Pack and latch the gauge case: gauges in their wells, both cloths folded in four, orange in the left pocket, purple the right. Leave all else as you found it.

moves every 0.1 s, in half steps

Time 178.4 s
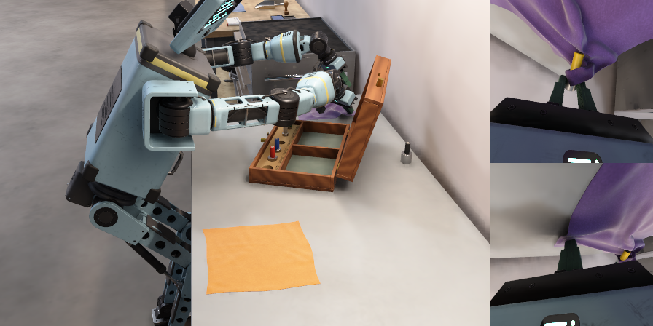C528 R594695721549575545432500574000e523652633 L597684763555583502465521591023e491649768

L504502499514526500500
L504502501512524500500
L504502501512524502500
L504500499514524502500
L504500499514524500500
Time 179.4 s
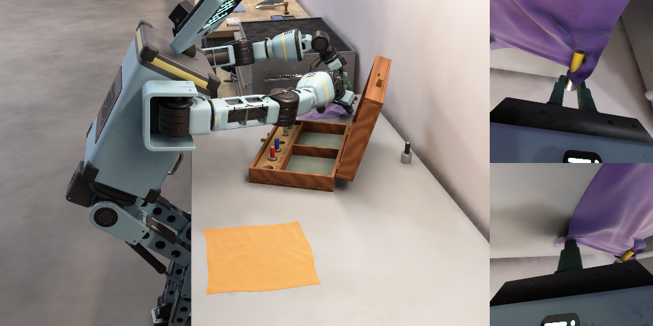C528 R594695721549575545432500574000e523652633 L598684761554584497505500600023e493648766

hold
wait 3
R504526488
R504518488
R503506490
R503496494495500503500 L501500504
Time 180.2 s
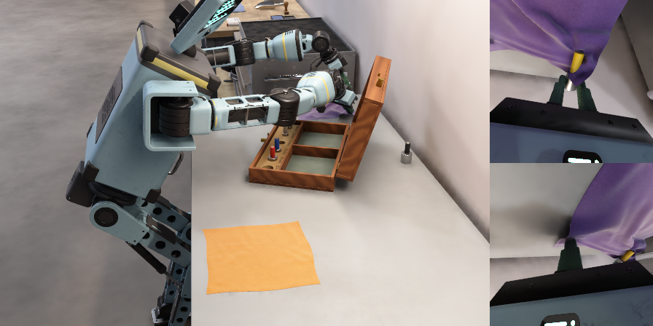C528 R594695720548576544433500574000e523652633 L598684761554584497505500600023e493648766

R501492508498492502500
R494490525498488500500
R494498527498488500500
R497504522500490500500
R498510512
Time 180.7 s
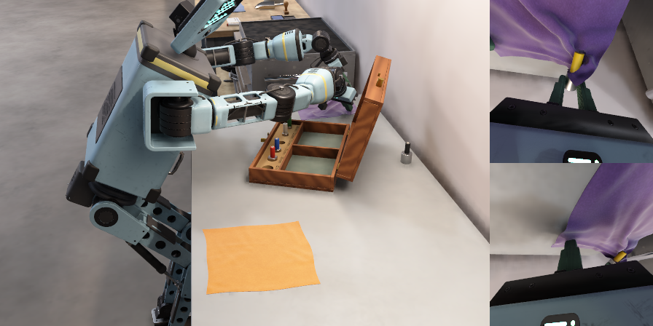C528 R593694725544577547426500568000e520651640 L598684762554584498505500600023e493648766

R499512504
hold
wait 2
R500508500
R500514500
R500520498
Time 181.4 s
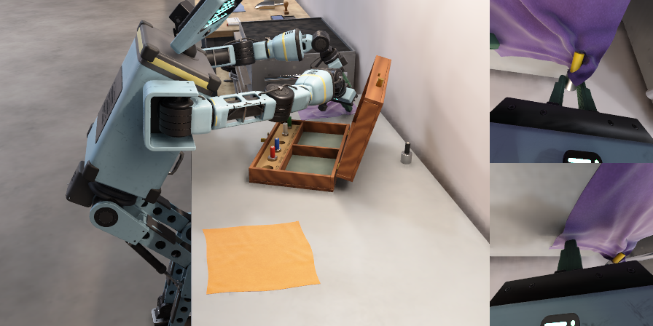C528 R593695726544576548426500567000e520652640 L598684762554584498505500600023e493648766

R500526498
R500532498
R500538498
R500542498
R500544498
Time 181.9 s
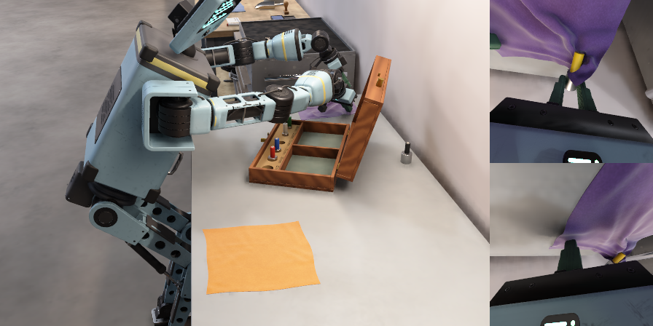C528 R593695726545575549426501567000e520652640 L598684761554584498505500600023e493648766

R500546498
R500548498
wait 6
L505504505
hold
L505504507
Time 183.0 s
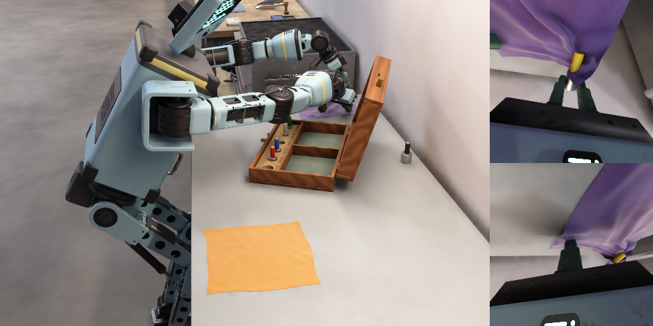C528 R593695726546574549426501567000e520653640 L597683762554584498505499600023e493648767

L505504509
L507504511
L507506509
L507506507
L505504509
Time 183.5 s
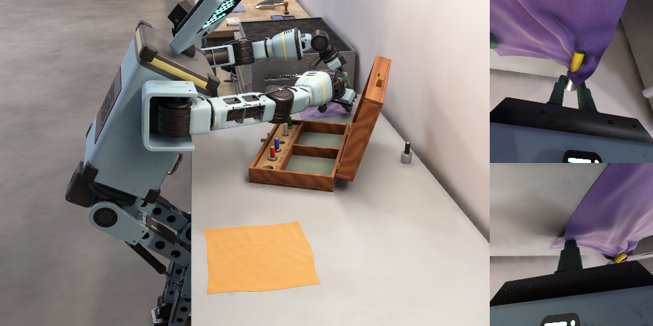C528 R593695726546574549426501567000e520653640 L598683763554584498505499600023e493648767

L505504509
L507504511
L507504509
L507504509
L507506511
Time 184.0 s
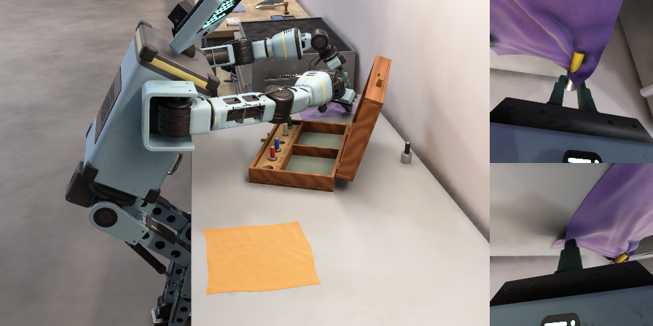C528 R593695726546574549426501567000e520653640 L598683765554584498505499600023e493648767

L505506511
L505504509
L505504511500500500500
L507504509
L507506511
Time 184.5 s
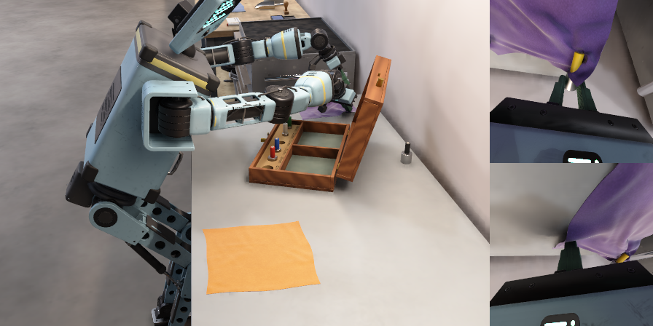C528 R593695726546574549426501567000e520653640 L598683767554584498505500600023e493647767

L505506511
L504506513
L506506513
L507504511
L505504511
